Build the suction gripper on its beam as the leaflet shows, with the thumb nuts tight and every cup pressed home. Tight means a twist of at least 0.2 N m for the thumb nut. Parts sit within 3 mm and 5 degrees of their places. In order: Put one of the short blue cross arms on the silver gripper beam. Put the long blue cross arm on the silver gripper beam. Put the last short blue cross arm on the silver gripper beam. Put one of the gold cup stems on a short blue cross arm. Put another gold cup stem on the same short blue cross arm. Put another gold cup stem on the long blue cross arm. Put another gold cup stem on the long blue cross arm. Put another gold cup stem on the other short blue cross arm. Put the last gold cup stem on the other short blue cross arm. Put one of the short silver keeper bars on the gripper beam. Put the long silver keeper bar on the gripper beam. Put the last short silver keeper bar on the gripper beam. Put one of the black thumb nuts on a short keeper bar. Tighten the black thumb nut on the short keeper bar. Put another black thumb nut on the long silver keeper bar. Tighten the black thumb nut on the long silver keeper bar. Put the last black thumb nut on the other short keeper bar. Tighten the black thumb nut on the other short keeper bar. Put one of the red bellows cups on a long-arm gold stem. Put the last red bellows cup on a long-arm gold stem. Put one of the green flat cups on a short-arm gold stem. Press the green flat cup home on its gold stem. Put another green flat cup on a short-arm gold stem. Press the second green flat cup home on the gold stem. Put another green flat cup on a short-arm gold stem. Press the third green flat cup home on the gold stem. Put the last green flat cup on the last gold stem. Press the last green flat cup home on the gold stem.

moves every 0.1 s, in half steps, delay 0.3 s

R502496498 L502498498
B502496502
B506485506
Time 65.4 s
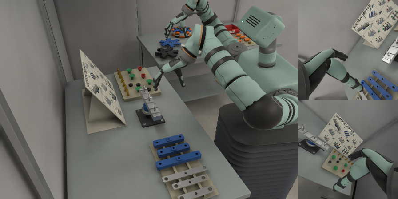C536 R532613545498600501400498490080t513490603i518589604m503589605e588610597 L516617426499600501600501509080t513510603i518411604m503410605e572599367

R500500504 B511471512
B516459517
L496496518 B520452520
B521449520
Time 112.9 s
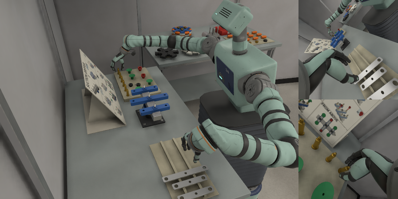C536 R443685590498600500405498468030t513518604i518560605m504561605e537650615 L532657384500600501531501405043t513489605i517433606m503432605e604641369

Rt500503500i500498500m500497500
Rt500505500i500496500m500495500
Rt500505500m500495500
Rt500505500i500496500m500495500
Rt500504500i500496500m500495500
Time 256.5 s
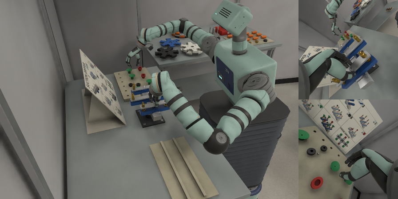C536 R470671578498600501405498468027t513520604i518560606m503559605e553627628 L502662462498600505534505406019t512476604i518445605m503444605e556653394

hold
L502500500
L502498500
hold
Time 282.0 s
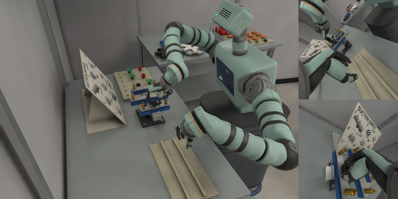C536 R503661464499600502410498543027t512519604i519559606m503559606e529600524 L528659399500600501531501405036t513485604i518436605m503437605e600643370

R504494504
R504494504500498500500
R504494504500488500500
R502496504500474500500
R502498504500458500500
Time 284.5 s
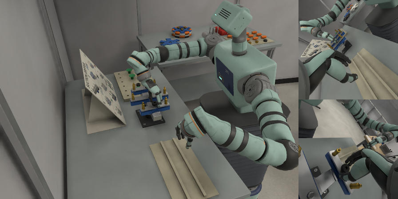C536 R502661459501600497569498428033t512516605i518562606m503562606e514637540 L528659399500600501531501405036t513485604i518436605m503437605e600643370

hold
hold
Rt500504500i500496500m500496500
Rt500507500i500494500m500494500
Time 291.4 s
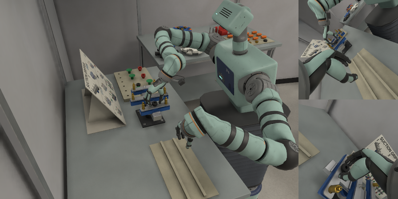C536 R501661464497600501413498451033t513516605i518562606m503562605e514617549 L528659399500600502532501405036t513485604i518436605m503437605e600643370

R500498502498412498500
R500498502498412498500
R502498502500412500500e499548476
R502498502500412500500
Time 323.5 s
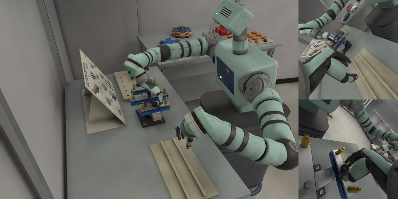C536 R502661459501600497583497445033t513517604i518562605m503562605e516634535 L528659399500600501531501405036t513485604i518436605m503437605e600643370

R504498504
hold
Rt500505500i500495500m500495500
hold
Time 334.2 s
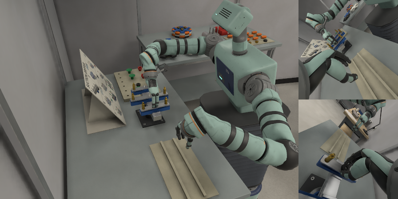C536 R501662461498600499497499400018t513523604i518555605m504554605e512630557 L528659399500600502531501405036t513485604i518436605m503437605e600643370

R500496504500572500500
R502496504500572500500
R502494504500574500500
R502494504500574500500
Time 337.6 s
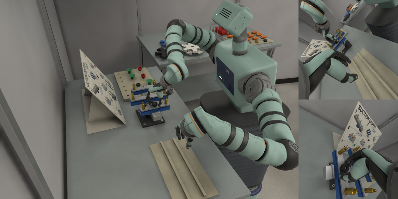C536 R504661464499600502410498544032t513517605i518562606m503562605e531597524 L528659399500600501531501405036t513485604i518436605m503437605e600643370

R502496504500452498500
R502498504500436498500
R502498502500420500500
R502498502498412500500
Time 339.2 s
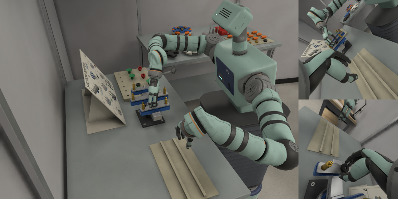C536 R500661462498600499473498404032t513517605i518562606m503562605e512626558 L528659399500600501531501405036t513485604i518436605m503437605e600643370

hold
Ri500494500m500495500
Rt500505500i500498500m500495500
Rm500495500
Rt500499500m500495500
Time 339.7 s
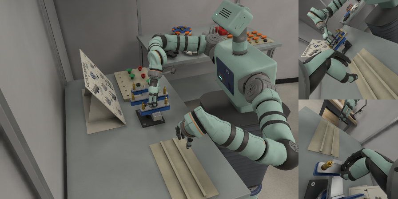C536 R500661462498600499473498404023t513522605i518557606m503557605e512626558 L528659399500600501531501405036t513485604i518436605m503437605e600643370

Rt500505499i500494499m500498499
Rt501515495i499488496m501496497
R504496504500504500500t502524491i499483494m501493496
R502496504500510500500t502524491i499483494
R502496502500518500500m500492497
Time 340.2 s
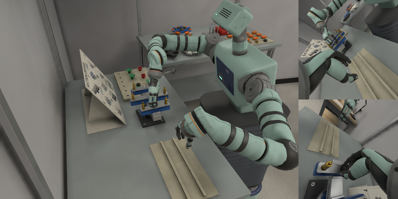C536 R500661462498600499473498404020t513522605i518556606m503554606e512626558 L528659399500600502531501405036t513485604i518436605m503437605e600643370

R502496502500528500500
R502496504500536500500t502519493i499486495m500493497
R502496504500544500500
R500496504500550500500t502516495i499487496m501494498
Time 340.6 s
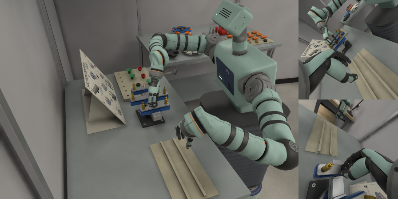C536 R501662462498600499460498408017t513524604i518555605m503554605e512623557 L528658399500600501531501405036t513485604i518436605m503437605e600643370

R502496504500552502500t502515495i499488496m501495498
R502496502500550502500t502517494i499487496
R500496502500550500500
R500496502498552500500t502516495i499488496
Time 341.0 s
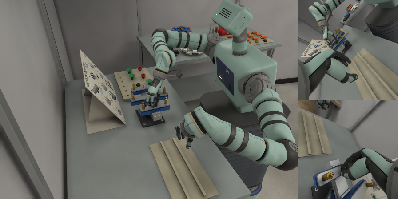C536 R501662463498600500434498425018t513524604i518555605m503554605e513618555 L528659399500600502531501405036t513485604i518436605m503437605e600643370

R502496504500552500500
R502496504500550500500
R502496504500550500500
R502496504500550502500
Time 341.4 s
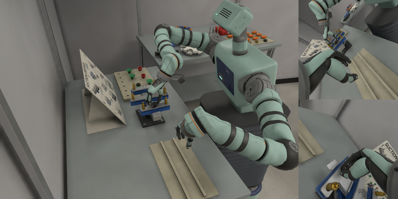C536 R502662464498600501408498460018t513524604i518555605m503554605e518608545 L528659399500600501531501405036t513485604i518436605m503437605e600643370

R502496504500550502500
R502496504500550500500
R502496504500550500500t502518494i500487496
R502496504500548500500t502520493i500486495m500494498
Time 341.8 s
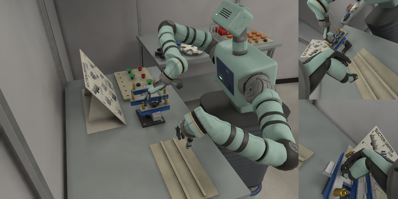C536 R502662464498600501400498498018t513524604i518555605m503554605e523601536 L528659399500600501531501405036t513485604i518436605m503437605e600643370

R502494504500540500500t502517495i499488497m500496499
R502496504500530500500
R502496504500522502500t503518494i498488496m500495498
R502496504500514502500t504520493i499486495m501494498
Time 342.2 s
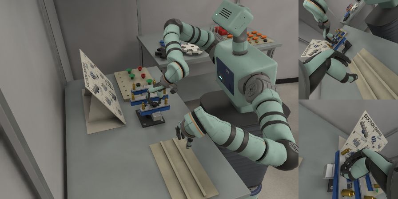C536 R503662464499600502406498533018t512524604i519555605m503554605e530597526 L528659399500600501531501405036t513485604i518436605m503437605e600643370

R502496506500506500500t505522492i499485495m501493498
Rt505524491i499485494m501493497
Rt505524491
Rm500493497
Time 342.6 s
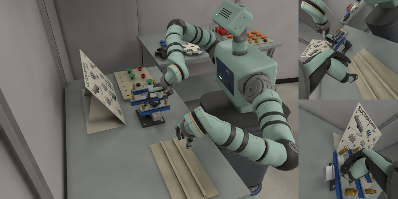C536 R503662464498600502410498544018t511524604i519554605m504554605e532596523 L528659399500600502531501405036t513485604i518436605m503437605e600643370

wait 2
Rt503513497i498493498m500497499
Rt500499500i500499500m501500500
Ri500501500m500501500
Rt500499500i500501500m500502500
Rt500499500i500502500m500502500
Rt500498500i500502500m500503500
Rt501494500i499506500m500506500
Rt501495500
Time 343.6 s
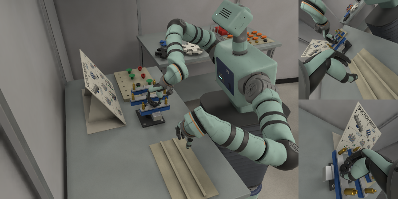C536 R504661464498600502410498544023t511521605i520556606m504556605e532596523 L528659399500600501531501405036t513485604i518436605m503437605e600643370

Rt501497500i499504500
Ri499501500
R502498502
hold
R502498504500490500500
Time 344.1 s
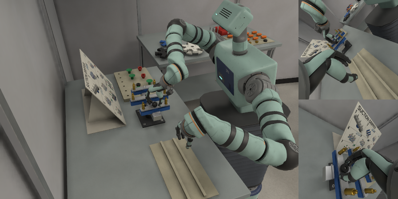C536 R504661464499600502410498543033t512516605i518562606m504562605e532596523 L528659399500600501531501405036t513485604i518436605m503437605e600643370

R502498504500474500500t500501500e477516523
R502498504500462500500e471518533
R502498504500458500500e471518537
R502496504500458500500
R502496504500460500500
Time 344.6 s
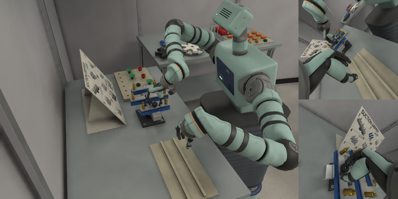C536 R503662464498600502404498527033t512516605i518562606m504562605e528598528 L528659399500600502531501405036t513485604i518436605m503437605e600643370

R502498502500460500500
R502498502498458500500
R502498504498458500500
R502496504500460500500
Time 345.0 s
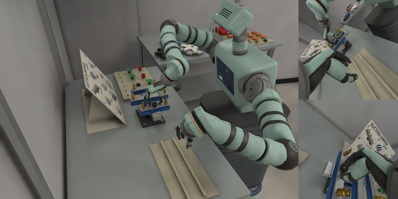C536 R502662464497600502400497496032t512517605i518562606m504562605e523602536 L528659399500600502531501405036t513485604i518436605m503437605e600643370

R502496502500468500500
hold
hold
hold
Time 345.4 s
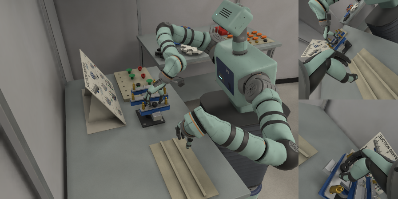C536 R502662464497600501405497469032t512517605i518562606m504562605e519606543 L528659399500600501531501405036t513485604i518436605m503437605e600643370

Rt500505500i500494500m500495500
hold
Rt500505500i500494500m500495500
Rt500505500i500499500m500495500
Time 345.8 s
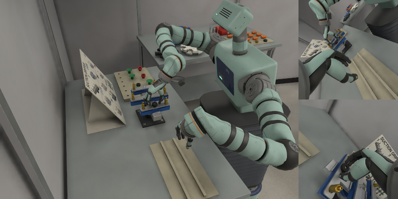C536 R502662464497600501406497466030t513518605i518561606m504561605e518607544 L528659399500600502532501405036t513485604i518436605m503437605e600643370

Rt500504500m500495500
Rt500499500m500495500
Rt501509498i499491498m500498499
Rt502517495i499486496m500496498
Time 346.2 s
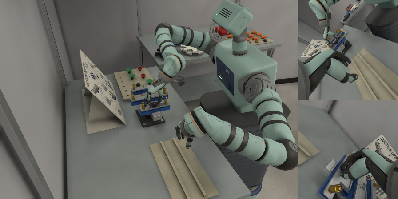C536 R502662464497600501406497466021t513522605i518558606m504555605e518607544 L528659399500600501531501405036t513485604i518436605m503437605e600643370

R502498504500502500500t502519493i499485495m500495497
R502496504500506500500t502519493i499485495m500494497
R502496502500514500500m500494498
R502496502500520500500t503519494i499484495
R502496502500524500500t504520493
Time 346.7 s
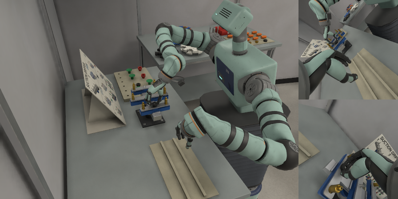C536 R502662464497600501406497467018t512524604i518556605m504554605e518607544 L528659399500600501531501405036t513485604i518436605m503437605e600643370

R502496502500530500500t505523492i499483494m500493497
R504496504500534500500t507525491i499482494m500492497
R504496504500536500500t507526490i499481493
R504496504500536500500t508526490
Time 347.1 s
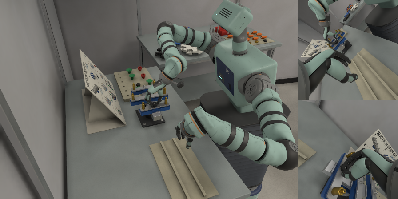C536 R502662464498600501402498483018t510524604i518555605m503554605e520605541 L528659399500600501532501405036t513485604i518436605m503437605e600643370

R502496504500534500500
R502496502500534500500
R504496502500536500500
R502498504500532500500
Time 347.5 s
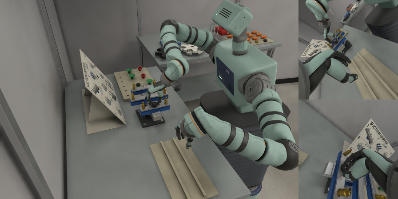C536 R503662464498600502401498512016t509525604i520555606m503553605e525599532 L528659399500600501531501405036t513485604i518436605m503437605e600643370

R502498504500528502500t510526490
R502498506500522502500
R502498506500516500500
R502498506500510500500t511526489m501491496
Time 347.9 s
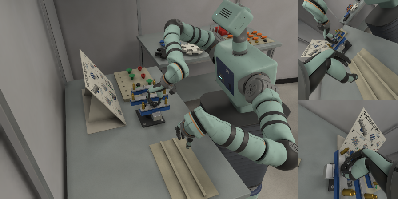C536 R503662464499600502406498533017t509525604i520554605m503554605e529598527 L528659399500600501531501405036t513485604i518436605m503437605e600643370

hold
hold
hold
R502498504t506514496i498490497m500496498
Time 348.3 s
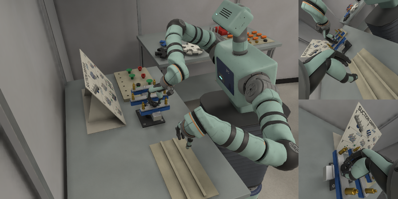C536 R504662464498600502410497543016t509525604i520554605m503553605e531597524 L528659399500600501531501405036t513485604i518436605m503437605e600643370

Rt499500500i500499500m499500500
Rt500499500i500501500m500501500
Rt501499500i500502500m500501500
Rt501499500i500502500m501502500
Rt501498500i500502500m500503500
Rt502492500i499507499m500507500
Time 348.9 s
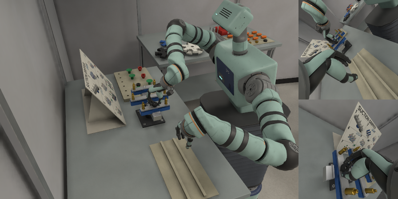C536 R504662464498600502410497543020t508523604i521556606m503555605e532597523 L528659399500600501531501405036t513485604i518436605m503437605e600643370

Rt503494500i498505499
Rt503496500i497503500
Rm500501500
Rt501500500
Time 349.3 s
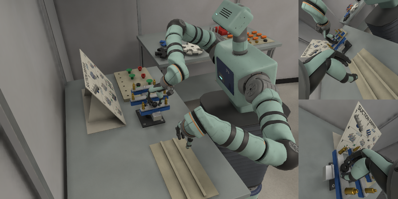C536 R504662464498600502410497543029t510518604i520561605m503560605e532597523 L528659399500600501531501405036t513485604i518436605m503437605e600643370

hold
R502496504500490500500
R502496502500470500500
R502496502500458500500
R502496504500454500500e465524543
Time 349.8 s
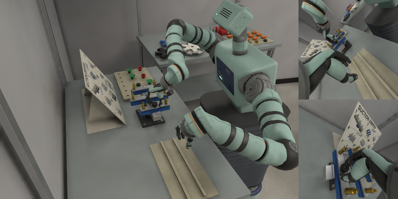C536 R504662464498600503409497540033t512516604i518562606m503562605e531597524 L528659399500600502531501405036t513485604i518436605m503437605e600643370

R502496504500454500500
R502498502498454498500
R502498502500454498500
R502498504500452500500
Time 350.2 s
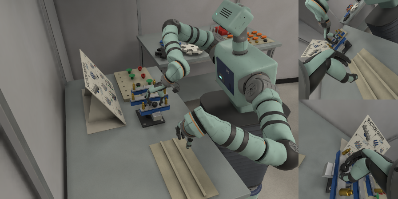C536 R503662465497600502400497507033t512516604i518562606m503562605e524600533 L528658399500600501531501405036t513485604i518436605m503437605e600643370

R502498504498452500500
R500498504498454500500
R500496502500466500500
R502496502500484500500
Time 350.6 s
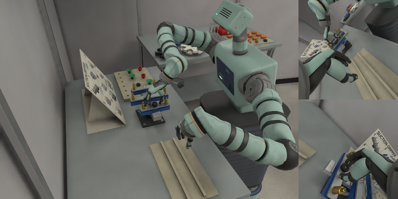C536 R502662464497600501403498476033t512516604i518562606m503562605e520605540 L528659399500600502531501405036t513485604i518436605m503437605e600643370

hold
R502498502
hold
hold
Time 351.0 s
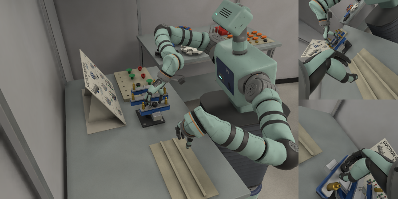C536 R502662464497600501410498456033t512516604i518562606m503562605e517610547 L528659399500600501531501405036t513485604i518436605m503437605e600643370

Rt501502500i500496500m500498500
Rt501505500i500494500m500495500
Ri500494500
Rt500504500i500494500m500495500
Rt500504500i500499499m500495500
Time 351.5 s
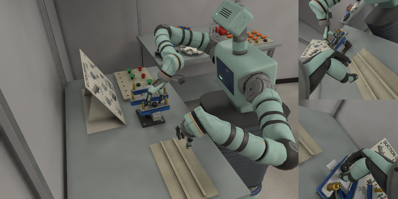C536 R501662464497600500410498457031t512517604i518560606m503561605e517610547 L528659399500600501531501405036t513485604i518436605m503437605e600643370

Rm500495500
Rt500504500m500495500
Rt500506499i500493499m500498499
Rt502519494i499484496m501494497
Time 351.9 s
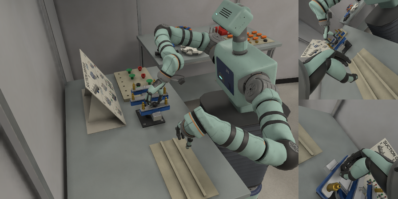C536 R501662464497600501410498457022t513522604i518557606m503555605e517610547 L528659399500600502531501405036t513485604i518436605m503437605e600643370

Rt503529488i499478492m501490495
Rt502525490i499481493m501492496
Rt502522491i499483494m500493497
Rt502523491i498482494m500492497
R504496502500504500500t503522492i498483494m500493497
R502496502500508500500t504522491
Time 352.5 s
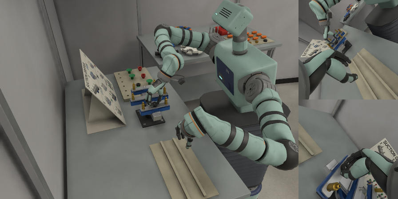C536 R501662464497600500410498457017t512525604i519556605m504553605e517610547 L528659399500600501531501405036t513485604i518436605m503437605e600643370

R502496504500514500500t504524490i498481493m501492497
R502496504500518500500t505526488i498480492
R502496502500524500500t506529487i498477491m500490496
R502496504500528500500t505531485i499476490m500489495
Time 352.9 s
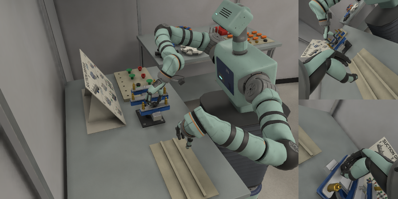C536 R502662464497600501408498461017t512524604i519556605m503553605e517609546 L528659399500600501531501405036t513485604i518436605m503437605e600643370

R502496506500530500500
R502496508500530500500t507531485
R500496506500530500500
R500496506500530500500
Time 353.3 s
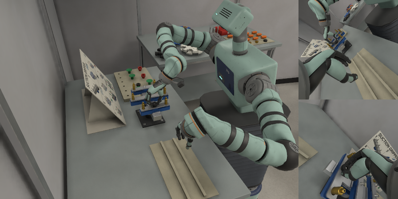C536 R502662464498600501402498478017t510525604i516555605m503554605e519606542 L528659399500600502532501405036t513485604i518436605m503437605e600643370

R502496508500532502500
R502496508500532502500
R502496508500530500500t511531485i498478490
R502496508500530500500
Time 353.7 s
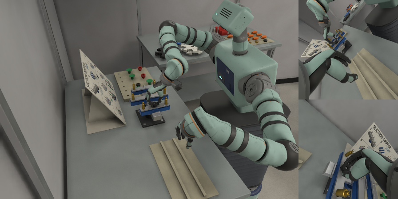C536 R502662464498600501400498500017t508525603i519554605m503554605e522602536 L528659399500600502532501405036t513485604i518436605m503437605e600643370

R502496508500532500500
R502496508500532500500t513531485
R504496506500528500500
R502496502500522500500
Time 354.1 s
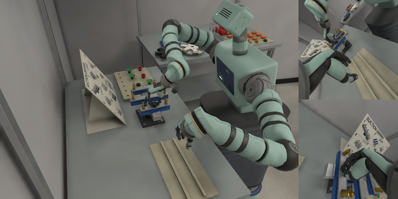C536 R503662464498600502403498525016t507525603i519554605m503554605e528598529 L528659399500600502531501405036t513485604i518436605m503437605e600643370

R502498502500516500500t513531484i498477490m501492496
R502498502500512500500
hold
Rt514531485i503477491m500493497
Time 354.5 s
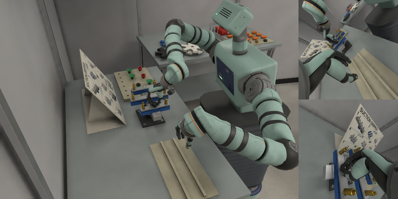C536 R504662465498600502409498541015t508525603i518555605m503551604e531597525 L528659399500600501531501405036t513485604i518436605m503437605e600643370

hold
hold
Rm500496499
hold
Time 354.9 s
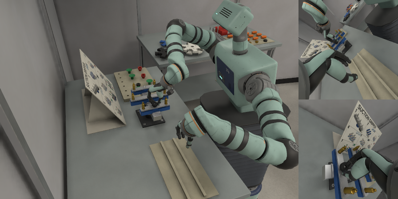C536 R504662465499600502410498543013t510526603i513555605m503549603e531597524 L528658400500600501531501405036t513485604i518436605m503437605e600643370

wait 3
Rt508518493i503486495m500498499
Rt501502500i500499500m500499500
Rt500499500i499501500m500501500
Rt501499500i499501500m500502500
Rt502499500i499502500m500502500
Rt502498500i499502500m500503500
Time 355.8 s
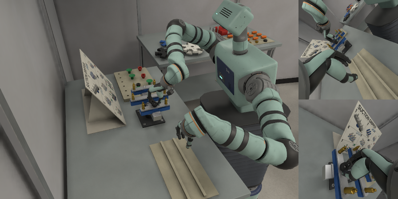C536 R504662465499600502410498543015t508525603i514556605m503550604e531597524 L528658399500600501531501405036t513485604i518436605m503437605e600643370

Rt503492500i501507499m500509500
Rt504492501i501506500m501511501
Ri503503500
Rt502498500i503499500m501503501
